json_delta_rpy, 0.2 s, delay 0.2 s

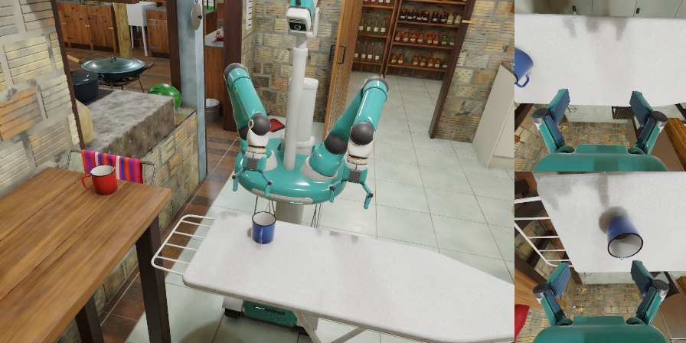R 549 -57 1032, 35 0 -94, -1 100 -1, 96. L 543 264 1052, 24 -1 -97, 1 100 -1, 96. Camera 1598 198 1737, -85 -19 -50, -24 97 5

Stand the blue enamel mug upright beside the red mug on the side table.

{"right": {"position": {"x": -1.5, "y": 17.5, "z": -5.4}, "rotation": {"roll": -0.3, "pitch": 0.0, "yaw": 1.4}}, "left": {"position": {"x": 0.6, "y": 18.6, "z": 2.4}, "rotation": {"roll": 0.0, "pitch": 1.4, "yaw": 0.1}}}
